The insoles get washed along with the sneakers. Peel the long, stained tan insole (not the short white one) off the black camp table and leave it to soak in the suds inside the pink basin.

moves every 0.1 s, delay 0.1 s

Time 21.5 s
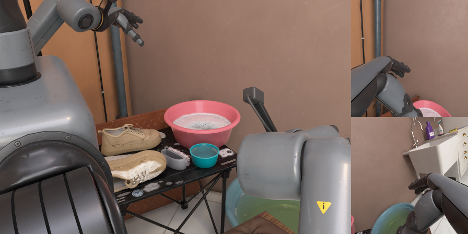C524 R549569374498553585599491508096t517487622i529606624m506607625r482607621e506594258 L469541502569563535516533407096t517513622i529394624m506393625r482393621e371575446

hold
Lm500502500
Lm500519499r501511502
Lm500544486r504542495
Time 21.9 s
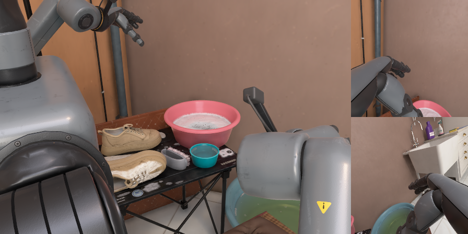C524 R549569374498553585599491508096t517487622i529606624m506607625r482607621e506594258 L469541502569563535516533407096t517513622i529394624m506395625r482393621e371575446

Li500501500m500554464r505563468
Lm500540458r503550450
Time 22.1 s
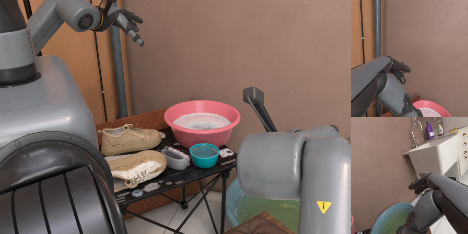C524 R549569374498553585599491508096t517487622i529606624m506607625r482607621e506594258 L469541502569563535516533407080t517513622i529395624m506439608r486439613e371575446

Lm500517470r501522458
hold
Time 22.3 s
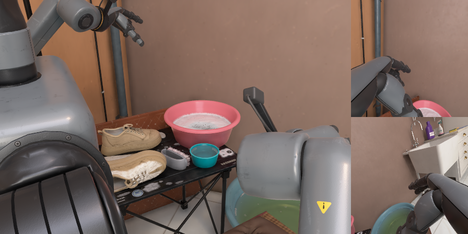C524 R549569374498553585599491508096t517487622i529606624m506607625r482607621e506594258 L469541502569563535516533407071t517513622i529395624m506455582r487460576e371575446

Lm500501494r500501493
Lm500500496r500499495
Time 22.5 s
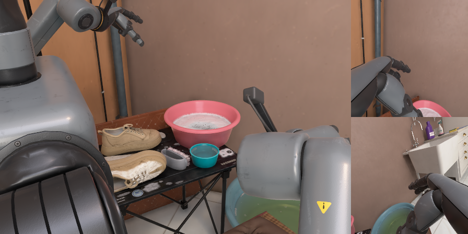C524 R549569374498553585599491508096t517487622i529606624m506607625r482607621e506594258 L469541502569563535516533407071t517513622i529395624m506456579r487461571e371575446

R500502500 L500502500m500500497
R500509500e500509500 L500509500e500509500
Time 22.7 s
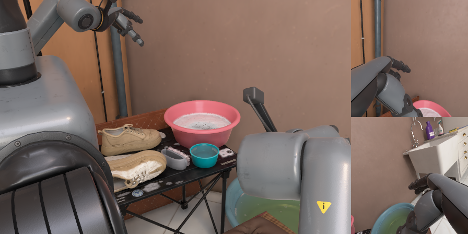C524 R549569374498553585599491508096t517487622i529606624m506607625r482607621e506594258 L469541502569563535516533407071t517513622i529395624m506456576r487460568e371575446

R500517500e500518500 L500517500e500518500
R500524500e499522499 L500524500e500523499
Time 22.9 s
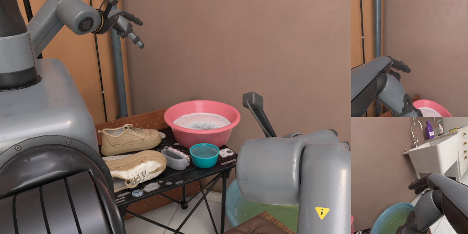C524 R549572374498553584599491508096t517487622i529606624m506607625r482607621e506595258 L469543502569563535516533407071t517513622i529395624m506456575r487460567e371576445

R500526500e496522498 L500527500e499524497
R500523500e498522499 L500523500e499522498
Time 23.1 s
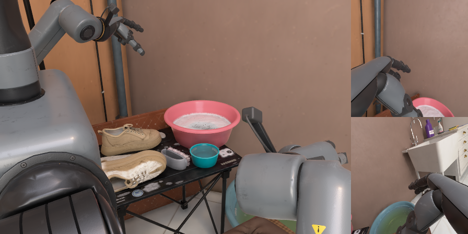C524 R549579374498554584599491508096t517487622i529606623m506607625r482607621e505603257 L469551502569563535516533407071t517513622i529395624m506456575r487460567e371584445

R500520500e500520500 L500520500e500520500
R500519500e501520500 L500519500e500520501
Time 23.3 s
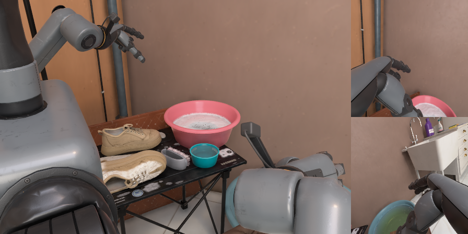C524 R549584374498553585599491508096t517487622i529606623m506607625r482607621e505607257 L469555502569563535516533407071t517513622i529395624m506456575r487460567e371588444

R500518500e502520501 L500518500e500519501
R500513500e505519502 L500513500e501516504
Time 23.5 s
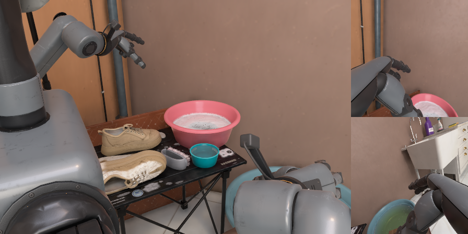C524 R549587374498553585599491508096t517487622i529606623m506607625r482607621e505609257 L469558502569563535516533407071t517513622i529395624m506456575r487460567e371590445

Le502509504
hold
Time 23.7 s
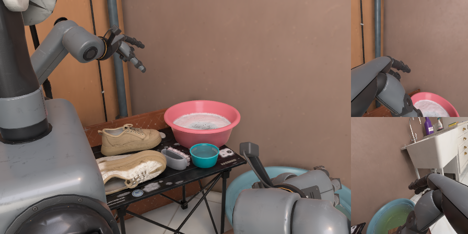C524 R549590374498553585599491508096t517487622i529606623m506607625r482607621e506613258 L469561502569563535516533407071t517513622i529395624m506456575r487460567e371594445

hold
hold
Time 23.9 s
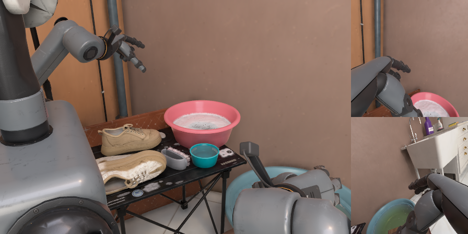C524 R549589374498553585599491508096t517487622i529606623m506607625r482607621e507614258 L469560502569563535516533407071t517513622i529395624m506456575r487460567e371595446

hold
L496513501497499501500t500497501i499508501
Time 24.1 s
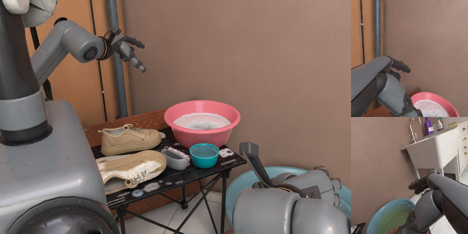C524 R549589374498553585599491508096t517487622i529606623m506607625r482607621e506614258 L469560502569563535516533407071t517513622i529395624m506456575r487460567e371595446

L492527502493497502500t500492502i499514502
L489539503490495503500t500488501i499515497
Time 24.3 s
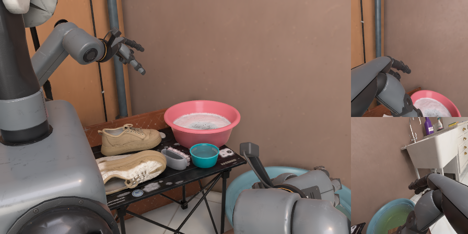C524 R549589374498553585599491508096t517487622i529606623m506607625r482607621e506614258 L467566502568566533518529406064t517510623i528403625m506456575r487460567e370596443

L487546503489494504500t500489501i499513492
L486551503488494505500t500490497i500506494
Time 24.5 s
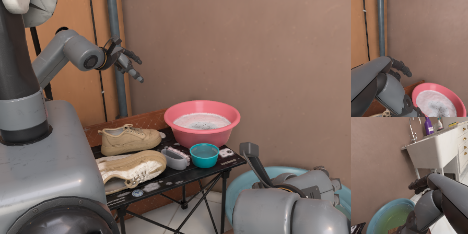C524 R549589374498553585599491508096t517487622i529606623m506607625r482607621e506614258 L465573503566569531521523405052t517503624i527412623m506456575r487460567e369597441

L486551504487494505500t500489491i500504493
L485551504487494505500t500491495i500503498r500500499
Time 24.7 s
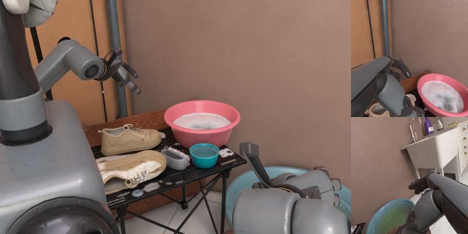C524 R549589374498553585599491508096t517487622i529606623m506607625r482607621e506614258 L462585503562574527524515404044t517496622i527416618m506456575r487460567e367599437

L486551504487494505500t500497502i500505497m500500497r500500497
L488551504486493505500t500502501i500500499m500500499r500501500
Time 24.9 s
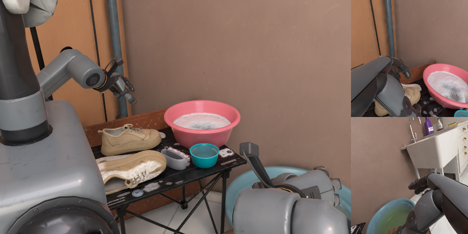C524 R549589374498553585599491508096t517487622i529606623m506607625r482607621e506614258 L459596504558578523528507404037t517490618i527418616m506456575r487460566e366599433

L489550505486493506500t500499494i500498500m500500501r500500501
L491548505491496506500t500499498i500500501m500500501r500500501
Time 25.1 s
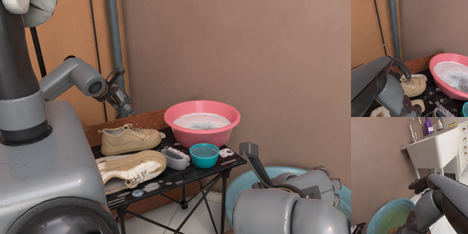C524 R549589374498553585599491508096t517487622i529606623m506607625r482607621e506614258 L456607505555582517533498406037t517491620i527419615m506456574r487460566e365600431

L494545504496499505500t500501498i500499500m500500501
L496544504498500505500t500501500i500501499e501506494
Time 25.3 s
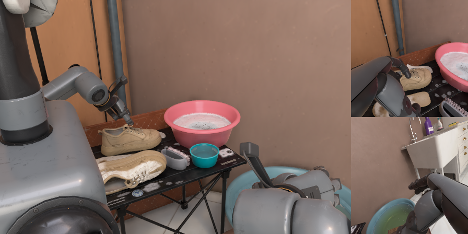C524 R549589374498553585599491508096t517487622i529606623m506607625r482607621e506614258 L454620506550585513535494407036t517490617i527419615m506456575r487460567e364600430

L498544504499500506500t500497499i500503499m500500498r500500498e503507498
L499544504499500506500t500499499i500500499m500501500r500500501e504506501
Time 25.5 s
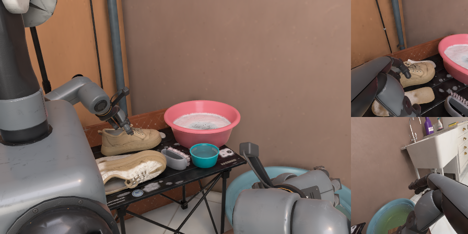C524 R549589374498553585599491508096t517487622i529606623m506607625r482607621e506614258 L453627507548587512535494407037t517491616i527419615m506456575r487460566e365600429

L500543505499500506500t500497499i500502499m500500499r500500499
L500537504499500505500t500501497i500498500m500500501r500500501
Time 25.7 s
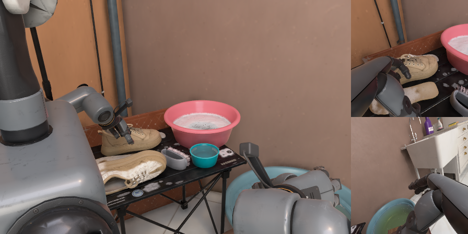C524 R549589374498553585599491508096t517487622i529606623m506607625r482607621e506614258 L453637507544589511536495407034t517489616i527420614m506457574r487460566e365602430

L500529503500499504500
L500516502500500502500t500501498
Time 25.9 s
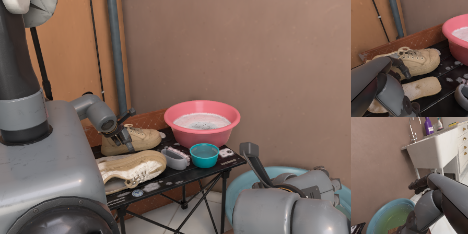C524 R549589374498553584599491508096t517487622i529606623m506607625r482607621e506614258 L453646508540591511536495407035t517489614i527419614m506456574r487460566e367603431

L500506501500500501500i500499500
hold
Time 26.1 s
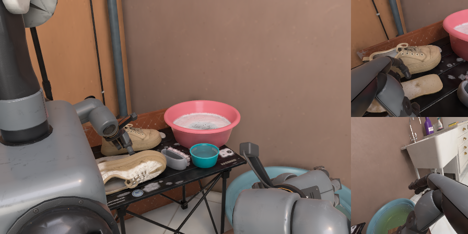C524 R549589374498553584599491508096t517487622i529606623m506607625r482607621e506614258 L453648509539591511536496407036t517489613i527419614m506456575r487460567e367603431

L500499499
Le501503497
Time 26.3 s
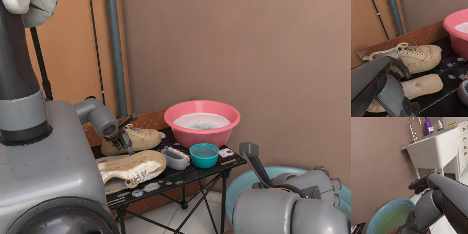C524 R549589374498553585599491508096t517487622i529606623m506607625r482607621e506614258 L453648509539591511536496407036t517489613i527418614m506456575r487460567e367603431

Le505513492
Le509522487
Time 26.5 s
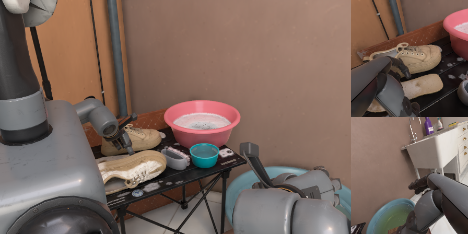C524 R549589374498553585599491508096t517487622i529606623m506607625r482607621e506614258 L453648509539591511536496407036t517489613i527418614m506456575r487460567e367604431

L500500501e512526484
Le512523486
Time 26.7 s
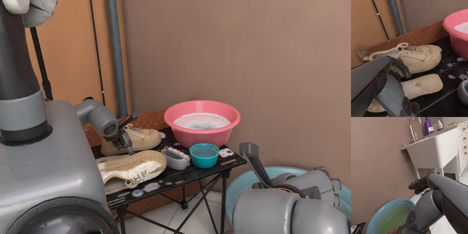C524 R549589374498553585599491508096t517487622i529606623m506607625r482607621e506614258 L453648509539591511536496407036t517489613i527418614m506456575r487460567e371611427

hold
hold
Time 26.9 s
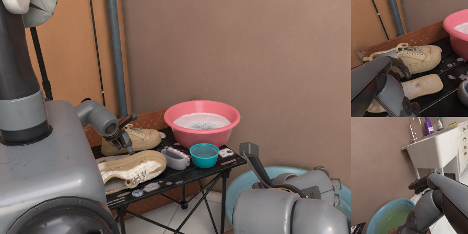C524 R549589374498553585599491508096t517487622i529606623m506607625r482607621e506614258 L453648509539591511536496407036t517489613i527418614m506456575r487460567e372614425

hold
L499506504499500503500
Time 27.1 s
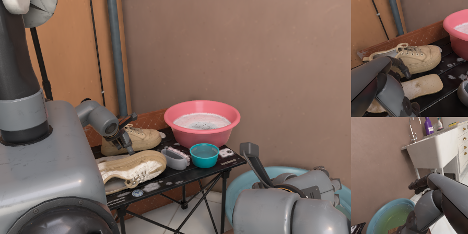C524 R549589374498553585599491508096t517487622i529606623m506607625r482607621e507614258 L453648509539591511536496407036t517489613i527418614m506456575r487460567e372614425

L497512509498500507500
L496515512498500509500
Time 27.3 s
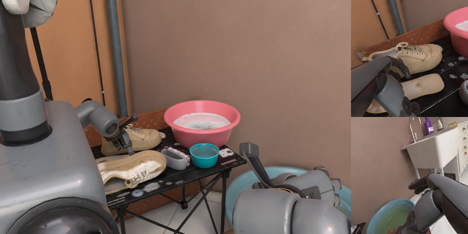C524 R549589374498553585599491508096t517487622i529606623m506607625r482607621e507614258 L452650511534593509536496407036t517489613i527418614m506456575r487460567e373614428

L496516512498500509500
L497514510498500508500
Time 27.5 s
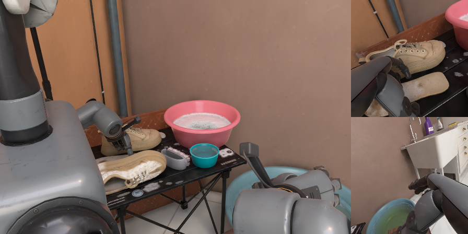C524 R549589374498553585599491508096t517487622i529606623m506607625r482607621e507614258 L451653513530595508537497407036t517489613i527418614m506456575r487460567e374614429

L498512508499500507500e505495515
L499511505500500505500e501493511
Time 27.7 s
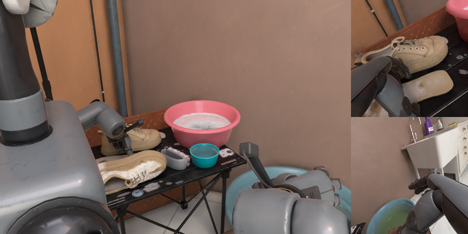C524 R549589374498553585599491508096t517487622i529606623m506607625r482607621e507614258 L450657515523597507537498407036t517489613i527418614m506456575r487460567e376613434

L498511504e499493507
L498512502
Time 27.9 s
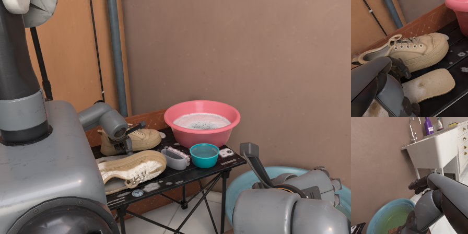C524 R549589374498553585599491508096t517487622i529606623m506607625r482607621e506614258 L450658515521597507537499407035t517489613i527419614m506456575r487460567e376612435

L499511501
L500507500i500499500
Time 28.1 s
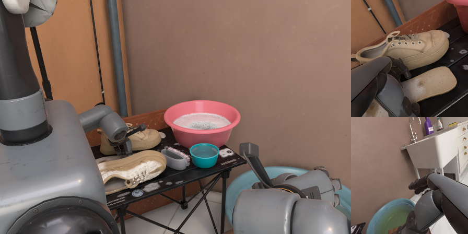C524 R549589374498553585599491508096t517487622i529606623m506607625r482607621e506614258 L450661516521597507537499407035t517489613i527419614m506456575r487460567e375611436

hold
hold
L499504501499500500500t500495495i500505495
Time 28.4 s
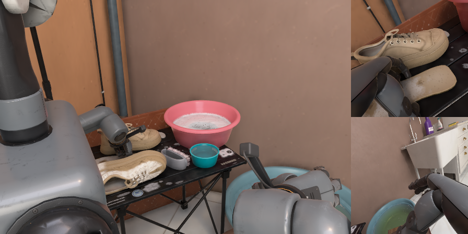C524 R549589374498553585599491508096t517487622i529606623m506607625r482607621e506614258 L450661516521597507537499407035t517489613i527418614m506456575r487460567e375611436

hold
L499504501t500496496i500504496
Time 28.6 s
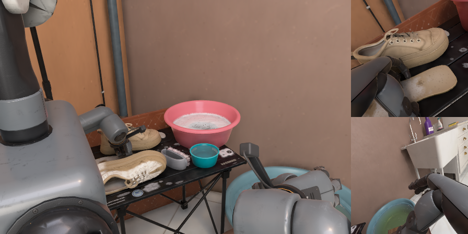C524 R549589374498553585599491508096t517487622i529606623m506607625r482607621e506614258 L450662516521598507537498407031t517486610i527422611m506456575r487460567e375611436

L500502500t500496499i500503499
Lt500496500i500504500
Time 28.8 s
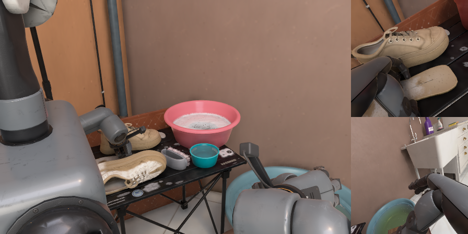C524 R549589374498553585599491508096t517487622i529606623m506607625r482607621e506614258 L450663516521598507537499407028t517485608i527423609m506456575r487460567e376611436

L500501500t500498500i500503499
Lt500497499i500504499m500500497r500500497
L501501500500500499500t500497499
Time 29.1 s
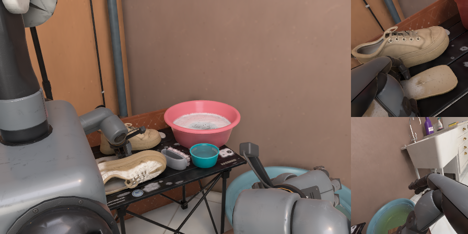C524 R549589374498553585599491508096t517487622i529606623m506607625r482607621e506614258 L450663516521597507537498407025t517483608i526426609m506456574r487460566e376611436

L501498500500500498500t500497499m500500497r500500497
L501494499501499496500t500497500m500500497r500500497
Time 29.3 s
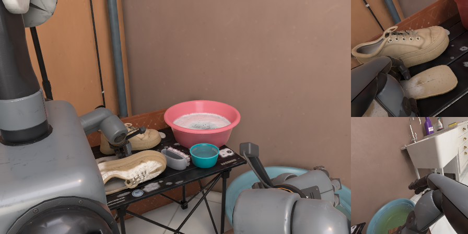C524 R549589374498553585599491508096t517487622i529606623m506607625r482607621e506614258 L450663516522597507537498407024t517482607i526427609m506456572r487460564e376611436

L501491499502498495500i500503499m500500497r500500497
L502490499501498494500t500497500m500500497
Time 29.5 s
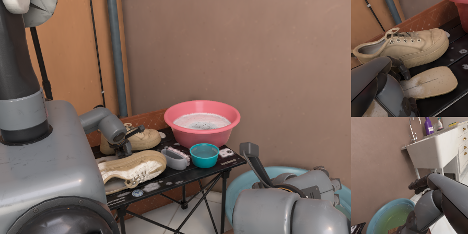C524 R549589374498553585599491508096t517487622i529606623m506607625r482607621e506614258 L450661516525596508538498407023t517481607i526427609m506456570r487460562e375611435

L502491500501499494500m500500497r500499498
L502490500502499494500
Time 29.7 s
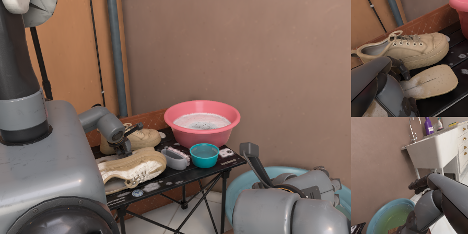C524 R549589374498553585599491508096t517487622i529606623m506607625r482607621e506614258 L451659516529595509539497408022t517480608i526428608m506456568r487460561e374612434

L502490499501499495500i500502500
L502489499501498494500m500500501r500500501
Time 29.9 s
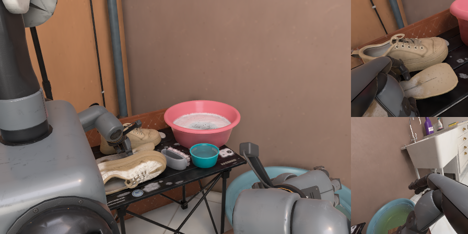C524 R549589374498553585599491508096t517487622i529606623m506607625r482607621e506614258 L451657515534593511539496408021t517480608i526428608m506456567r487459560e373612432

L503489499502498493500i500501500m500500502e499505490
L503489499503498491500m500500503r500500502
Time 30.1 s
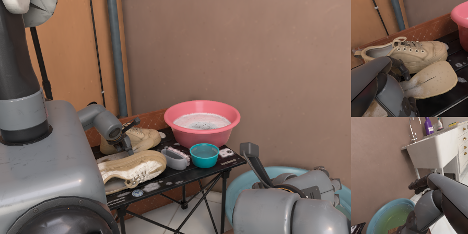C524 R549589374498553585599491508096t517487622i529606623m506607625r482607621e506614258 L452654515539591513541496409021t517479608i526428609m506456568r487459561e373613430

L503489499503498491500t500499500m500500503r500500502
L503488499503497490500r500500502
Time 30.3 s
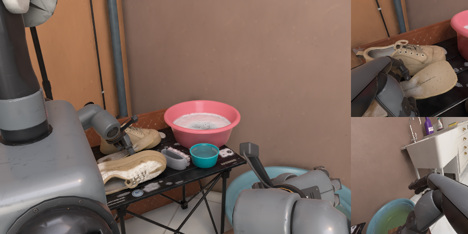C524 R549589374498553585599491508096t517487622i529606623m506607625r482607621e506614258 L453652515543589515541495409021t517479608i526428609m506456569r487459561e373613428

L503487499503497490500m500500502r500501502
L504486499503498490500i500501500m500500502r500501502
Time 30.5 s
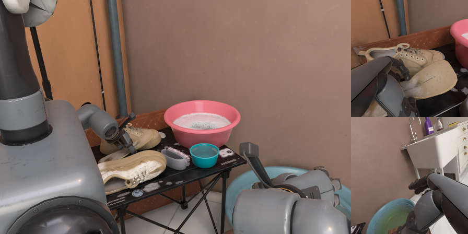C524 R549589374498553585599491508096t517487622i529606623m506607625r482607621e506614258 L454650515549585518543494410021t517479608i526428609m506456571r487459563e373614426

L505486499503498490500t501500500
L505486500503497490500r500500501
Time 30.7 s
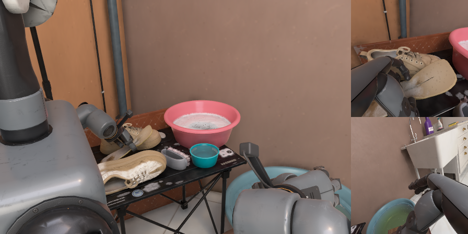C524 R549589374498553585599491508096t517487622i529606623m506607625r482607621e506614258 L455646515555581521544493410021t517479608i526428609m506456572r487460564e372615423

L505486500503497490500m500500501
L505486500503498491500r500500501
